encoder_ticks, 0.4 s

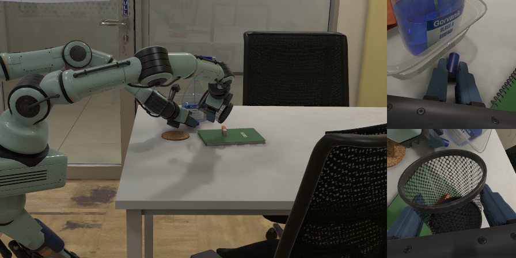R joints 43 51 53 66 -18 39 55, 584 -257 872, 54 52 -66, 73 10 68, 81. L joints -27 76 1 56 66 -41 113, 622 -105 780, 86 6 -50, 7 -100 0, 17. Torso joints 280. Camera -776 -1400 1337, 70 65 -29, 68 -73 2
2532,2633,2654,2796,1843,2497,2676,81,1737,2912,2060,2690,2803,1582,3337,17,280

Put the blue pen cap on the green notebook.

2533,2632,2654,2798,1843,2495,2676,72,1724,2802,2052,2853,2775,1619,3327,11,280
